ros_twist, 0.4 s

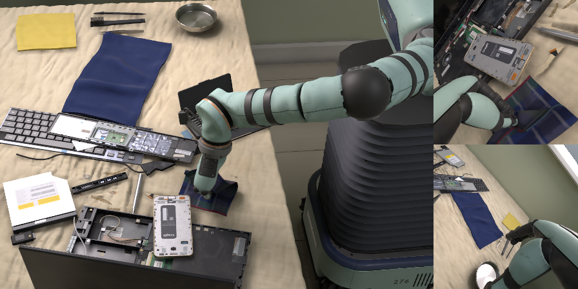R 467 -145 291, 0 0 -100, 100 0 0, 81, tips 13 -10 103, 18 89 104, 3 90 105. L 602 340 25, -13 -32 -94, -33 -88 34, 0, tips 13 -32 106, 14 -43 106, 5 -38 53. Camera 725 1306 1171, -10 -69 -72, -99 11 3

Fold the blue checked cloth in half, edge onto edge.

right_twist: {linear: {x: 0.000, y: 0.001, z: 0.000}, angular: {x: 0.00, y: 0.00, z: 0.00}}
right_gripper: {position: 0.081}
right_thumb: {thumb_x: 0.000, thumb_y: 0.000, thumb_z: 0.000}
right_index: {index_x: 0.000, index_y: 0.000, index_z: 0.000}
right_middle: {middle_x: 0.000, middle_y: 0.000, middle_z: 0.000}
left_twist: {linear: {x: 0.008, y: 0.047, z: -0.001}, angular: {x: -0.02, y: -0.01, z: -0.10}}
left_gripper: {position: 0.000}
left_thumb: {thumb_x: -0.003, thumb_y: 0.030, thumb_z: 0.009}
left_index: {index_x: -0.006, index_y: -0.031, index_z: 0.011}
left_middle: {middle_x: 0.000, middle_y: 0.001, middle_z: 0.010}
